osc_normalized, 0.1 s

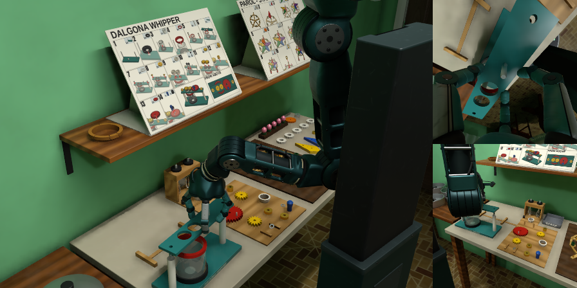R 254 176 958, 1 0 -100, -96 -27 -1, 61, tips 0 -50 152, 29 17 151, -29 17 150. Base. Camera -525 797 1698, 68 -57 -45, -64 -77 0

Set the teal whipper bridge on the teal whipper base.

[0.004, 0.005, -0.001, 0.007, -0.006, -0.005, 0.38, 0.000, 0.000, 0.000, 0.000, 0.000, 0.000, 0.000, 0.000, 0.007, 0.000, 0.000, 0.000]
